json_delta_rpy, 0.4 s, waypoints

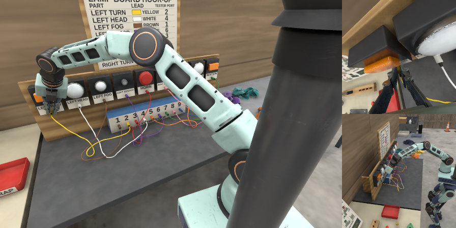R 623 545 196, 45 37 -81, 14 -93 -35, 13. Base. Camera -158 268 558, 81 -28 -52, -33 -94 -1

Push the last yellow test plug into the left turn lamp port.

{"arm": {"position": {"x": 0.1, "y": -1.4, "z": 1.0}, "rotation": {"roll": -0.4, "pitch": -0.1, "yaw": -0.7}, "grip": 0.20}, "base": {"forward": -0.3, "left": 0.1, "turn_left": 0.0}}
